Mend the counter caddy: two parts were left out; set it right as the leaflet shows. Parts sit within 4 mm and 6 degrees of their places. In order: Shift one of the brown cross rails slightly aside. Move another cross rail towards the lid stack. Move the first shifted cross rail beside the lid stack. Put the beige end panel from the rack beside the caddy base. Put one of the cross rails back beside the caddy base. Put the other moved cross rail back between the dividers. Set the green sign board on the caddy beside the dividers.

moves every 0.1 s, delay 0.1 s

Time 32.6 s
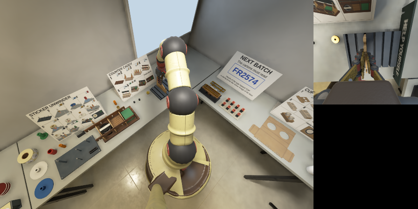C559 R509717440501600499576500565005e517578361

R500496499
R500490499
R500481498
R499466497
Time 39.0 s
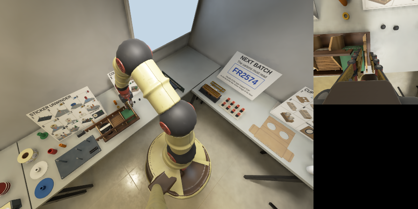C559 R444715371500600499578500563022e484560325

R502487500
R501474500
R501461500
R500459497500495500500
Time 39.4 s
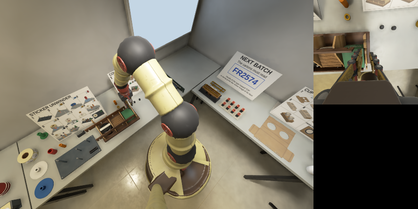C559 R444705371500600500578500563022e488554320

R499469491500488500500
R496481485500479500500
R494490479500471500500
R493496475500467500500
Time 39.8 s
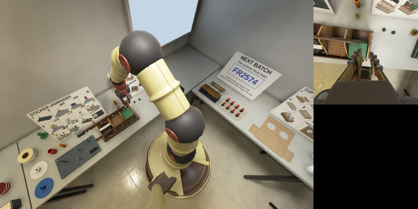C559 R442696367500600500561500579022e490550315

R493498474500465500500
R493498474499465500500
R494499474499465500500
R493499475500465500500
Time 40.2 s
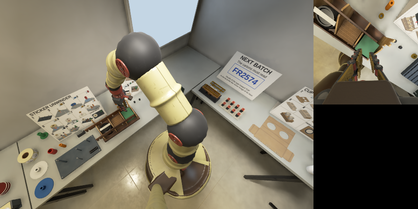C559 R438696354500600500506500600022e490547308

R493499475500465500500
R493501474500466500500
R494506475500467501500
R495514478499471501500
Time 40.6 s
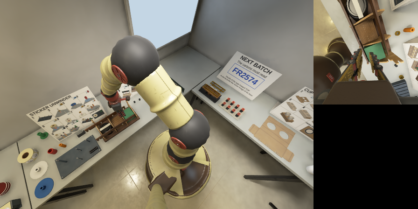C559 R435698343500600500456500590022e488547303

R496524485499478500500
R498527491500487500500
R500523496500495501500
R501513499
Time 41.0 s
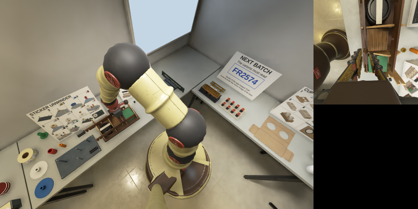C559 R434707339501600500437501578022e483551305

hold
R502499500
hold
hold
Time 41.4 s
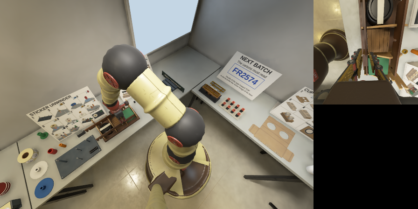C559 R434710339500600500437500578022e481553306

R495501495
R490503491
R486506487500500499500
R485509487
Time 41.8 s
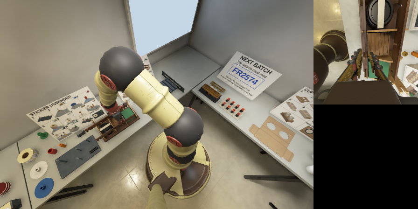C559 R429712335501600500437501578022e478554305

R490511491
R498511497
R502506500
hold
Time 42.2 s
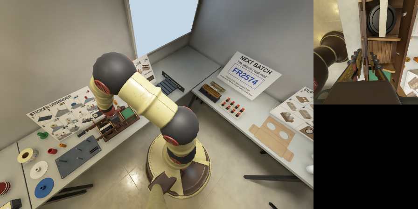C559 R427717333501600500437501578022e474558306

hold
R501498500500500501478
hold
hold
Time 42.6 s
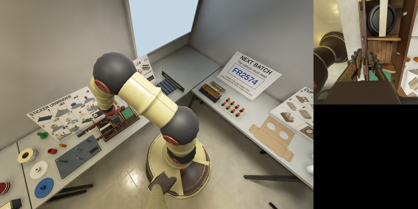C559 R427717333500600500437500578022e474558306

hold
hold
hold
hold
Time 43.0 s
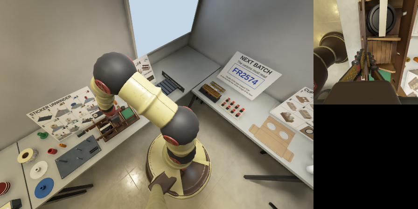C559 R427717333500600500437500578005e474558306

hold
hold
hold
R501497499
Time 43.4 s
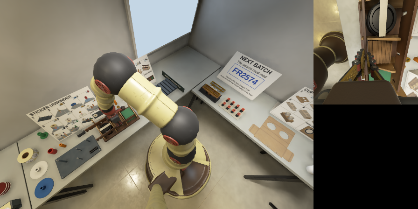C559 R427717333500600500437500578005e474558306

R501491500
R502484500
R505483503
R509486506
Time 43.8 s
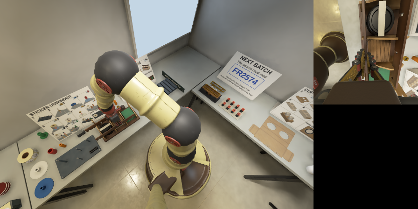C559 R428712334500600500437500578005e477555304

R514492510500500499500
R516497512
R512505509
R506510504
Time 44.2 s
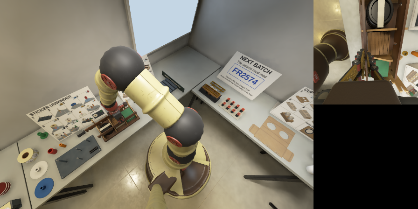C559 R432711338501600499437501578005e479554306

R502513500
R501513499
R501512500
R502511500
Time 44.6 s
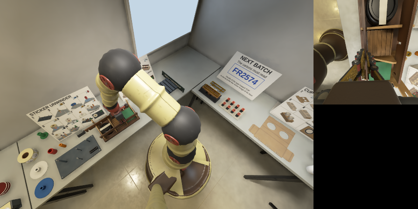C559 R433718338501600500437501578005e476558309

hold
hold
hold
hold
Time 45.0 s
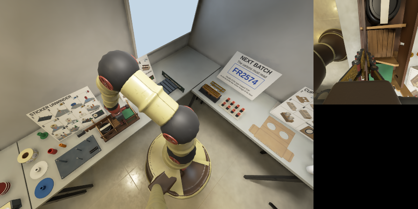C559 R433719338501600500437501578005e476559309

R501499500500500500510
R501499500500500500508
hold
hold
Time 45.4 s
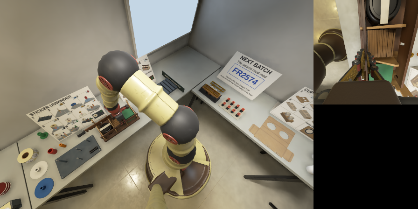C559 R433720338501600500437501578005e475559309

hold
hold
hold
R501492500
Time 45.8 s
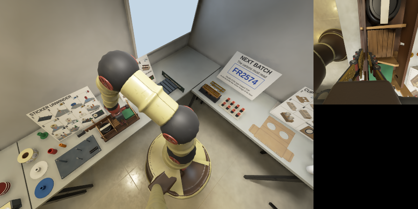C559 R433719338501600500437501578014e475559309

R501484500500500500508
R499471503
R497462506
R492461511
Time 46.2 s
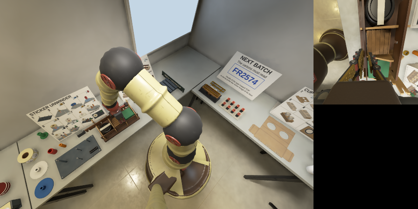C559 R432709339501600500437500578014e481553306

R487468515
R479479522
R474489527
R475495527
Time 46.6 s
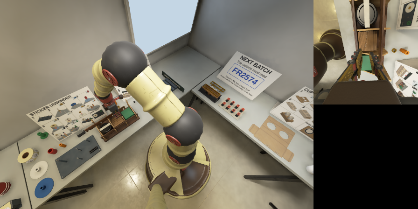C559 R423699348501600500437501578022e479552308

R480498523
R489501514
R496504505
R500503501
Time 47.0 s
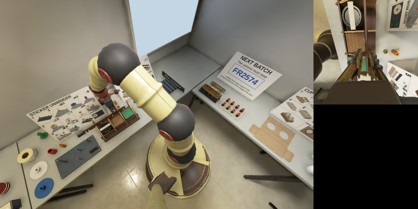C559 R417700355501600499437501578022e476556312

hold
hold
hold
R501503500500499501500
R501508501
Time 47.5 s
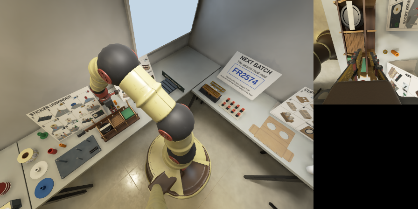C559 R417701355501600500437501578022e475556312

R501512501500500501500
R501513500
R501512500
R501509500
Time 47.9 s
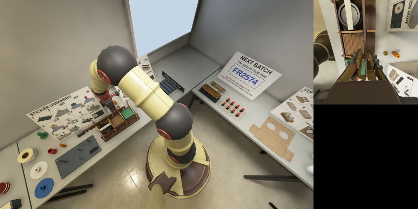C559 R416706355500600500437500578022e474559314

R501504500
hold
hold
R502498500500500501478
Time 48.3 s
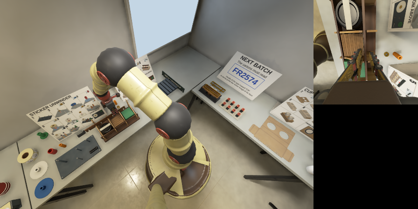C559 R416709355500600500437500578022e472560315

hold
R501498500500500500500
hold
hold
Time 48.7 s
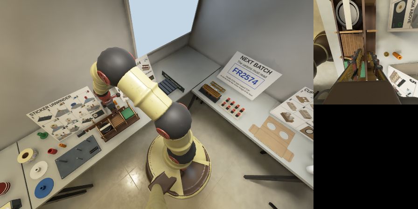C559 R416709355500600500437500578017e472560315

hold
hold
hold
hold
